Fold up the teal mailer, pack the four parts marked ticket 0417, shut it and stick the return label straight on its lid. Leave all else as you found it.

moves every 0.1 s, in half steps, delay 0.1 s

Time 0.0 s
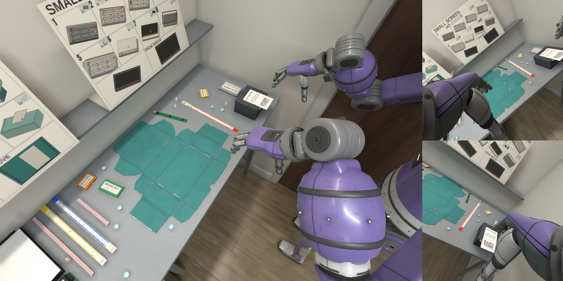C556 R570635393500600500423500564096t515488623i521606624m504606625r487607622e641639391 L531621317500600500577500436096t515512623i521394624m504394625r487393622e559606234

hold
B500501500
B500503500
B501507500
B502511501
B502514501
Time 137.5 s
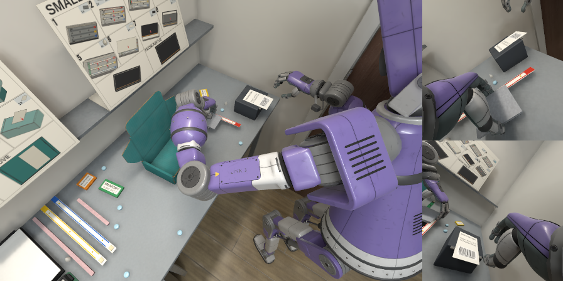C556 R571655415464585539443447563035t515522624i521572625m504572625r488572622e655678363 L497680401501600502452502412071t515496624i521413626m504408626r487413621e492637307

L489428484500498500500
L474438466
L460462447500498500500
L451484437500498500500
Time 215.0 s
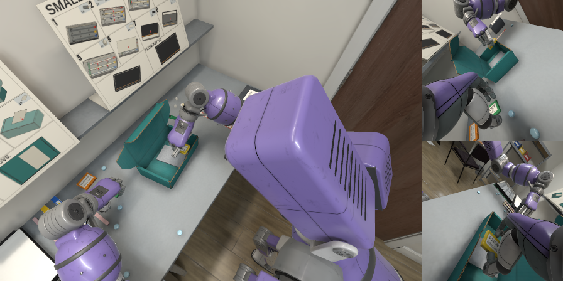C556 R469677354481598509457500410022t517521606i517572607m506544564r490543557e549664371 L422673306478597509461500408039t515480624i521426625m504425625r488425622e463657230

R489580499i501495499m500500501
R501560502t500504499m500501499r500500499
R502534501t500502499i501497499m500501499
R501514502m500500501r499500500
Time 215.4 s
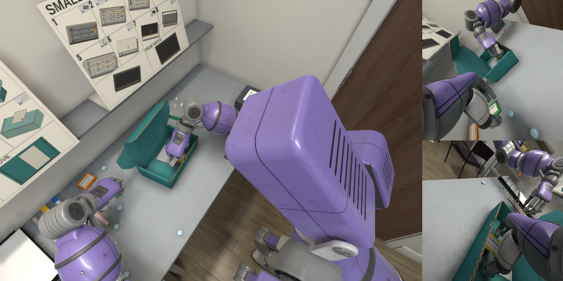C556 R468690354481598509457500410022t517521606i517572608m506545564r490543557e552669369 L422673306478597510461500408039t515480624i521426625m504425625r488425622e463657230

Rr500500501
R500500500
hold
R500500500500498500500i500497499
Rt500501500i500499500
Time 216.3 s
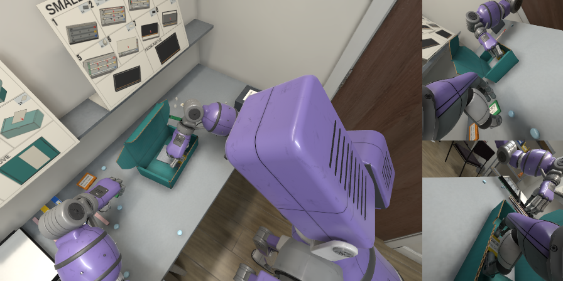C556 R468691354481598509458500409024t517520606i517574608m506544566r490543558e552669369 L422673306478597510461500408039t515480624i521426625m504425625r488425622e463657230

Rt499496501i500504500
hold
Rt500498500
hold
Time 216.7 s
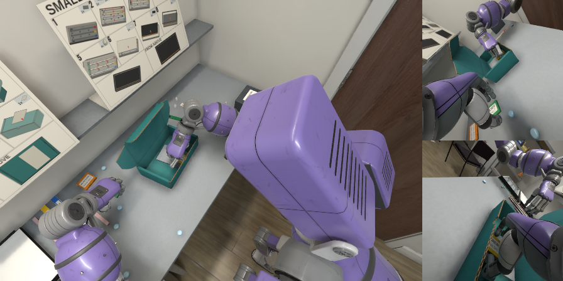C556 R468691354481598509457500409030t516516607i517577607m506544566r490543558e552669369 L422673306478597510461500408039t515480624i521426625m504425625r488425622e463657230

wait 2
Li499499500
Ri499501500 Lt500504501i499495501m500504498r500501500
Lt500513502i497485502m500519487r500514494
Lt500524501i496475500m501527471r501530476
Lt500527498i495475497m502526456r502532457
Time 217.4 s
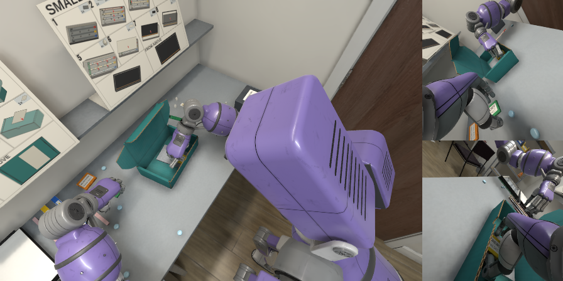C556 R468691354481598509457500409031t516516607i516578607m506544566r490543558e552669369 L422673306478597510461500408050t514493626i519411627m504443612r489440614e463657230

Ri501499500 Lt501520497i497483496m502514467r500519455
Lr501506469
Lm500501494
Lm500500495r501500494
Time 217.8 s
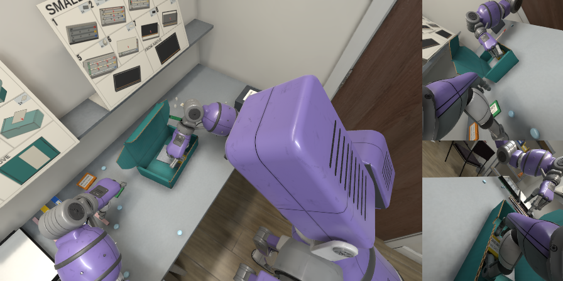C556 R468691354481598509457500409030t516516607i517578607m506544566r490543558e552669369 L422673306478597510461500408071t515512623i516395624m506457579r490460569e463657230

Lm500499496
hold
hold
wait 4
R500470500 L479504512505500511500t500498501i500508502
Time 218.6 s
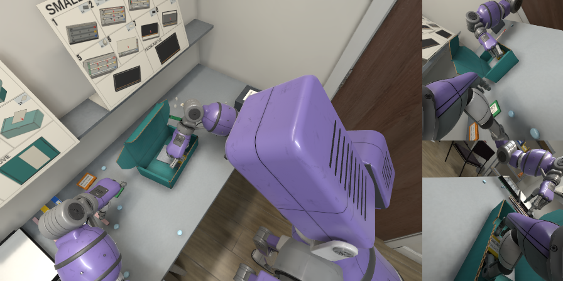C556 R468691354481598509457500409030t516516607i517577607m506544566r490543558e552669369 L422673306478597510461500408072t515513623i516394623m506456575r490460566e463657230

R500438500 L457510525508502521500t500492502i500514502
R506426507m500499503r500499503 L448512529509502524500t499488501i499517496
R514432513500502500500i499500500m500499505r500499505 L450512529512502526500t499486501
R528438525494510502500m500500506r500498506 L451514531512502526500t500490500i500504496
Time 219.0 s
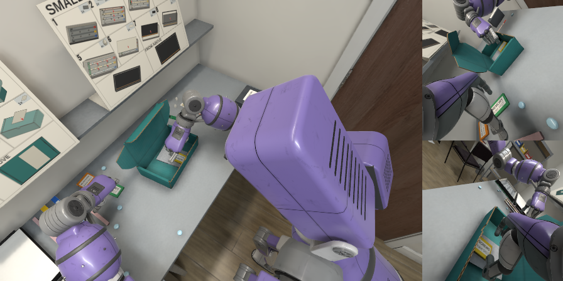C556 R469677355481598509457500410030t516516607i517577607m506543568r490542561e550663371 L411675312463591517460500408052t515502625i515413622m506456575r490460566e463657234

R539452535490520503500m500500505r500499505 L451514531512502526500i500500499
R548462543485532504500r500499503 L449516531512500526500t500499498
R551466546481540506500m500500502 L449520533512500526500t500500498
R549472548481542507500 L452522530512502526500t500496496i500501500
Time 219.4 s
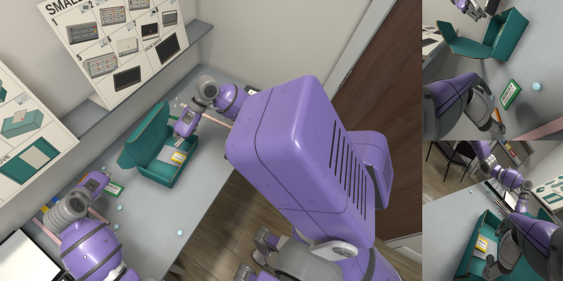C556 R479667364478598503439489422030t516516607i516577607m506543573r490540565e561664376 L400679319448582524459500409046t515496624i515413621m506456575r490460566e464658239

R549478555481542507500m500500501 L454526530512502526500t500494501i500506500m500500499
R548484559481542507500 L456532529512500526500t500501500i500501500
R546488558481542506500 L462532527509500524500t500500498
R546490560481544506500 L475524515507500517500t500496499i500503500m500500499r500500499
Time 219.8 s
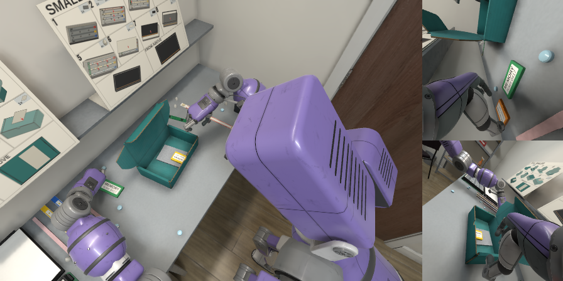C556 R489663375473596498418476447030t516516607i516577607m506543574r490540566e576667379 L391685325434569531458500409043t515494623i515415621m506456574r490460566e465660244

R546490558481542507500 L491508505t501488499i501510499m500500497r500500497
R546488560481542507500 L498502501501500502500t501487499i501512498
R543488554483538507500 Lt499504497i500495500m500500501r500500501
R526494534490526503500 L500500500m500500503
